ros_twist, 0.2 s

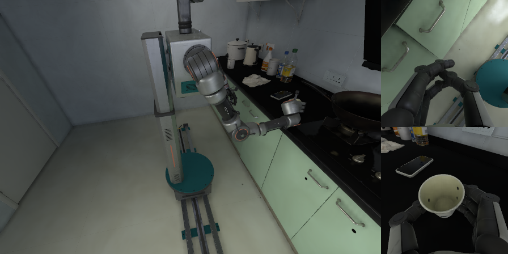R 729 -105 846, 70 58 -41, 68 -73 13, 55, tips 0 -40 145, 23 33 146, 0 33 146, -23 30 146. L 438 191 745, 37 -34 -87, -82 -56 -13, 0, tips 0 -2 140, 23 9 140, 0 -11 149, -23 9 140. Base. Camera -85 -890 1422, 11 78 -61, 98 -18 -6

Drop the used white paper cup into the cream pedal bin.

right_twist: {linear: {x: -0.084, y: -0.074, z: 0.074}, angular: {x: 0.00, y: 0.00, z: 0.00}}
right_gripper: {position: 0.038}
right_thumb: {thumb_x: 0.000, thumb_y: 0.003, thumb_z: -0.005}
right_index: {index_x: 0.000, index_y: -0.008, index_z: -0.005}
right_middle: {middle_x: 0.000, middle_y: -0.008, middle_z: -0.005}
right_ring: {ring_x: 0.000, ring_y: -0.005, ring_z: -0.001}
left_twist: {linear: {x: 0.000, y: 0.000, z: 0.000}, angular: {x: 0.00, y: 0.00, z: 0.00}}
left_gripper: {position: 0.000}
left_thumb: {thumb_x: 0.000, thumb_y: 0.046, thumb_z: 0.032}
left_index: {index_x: 0.000, index_y: -0.024, index_z: 0.012}
left_middle: {middle_x: 0.000, middle_y: -0.026, middle_z: 0.015}
left_ring: {ring_x: 0.000, ring_y: -0.024, ring_z: 0.012}
cmd_vel: {linear: {x: 0.000, y: 0.000}, angular: {z: 0.00}}
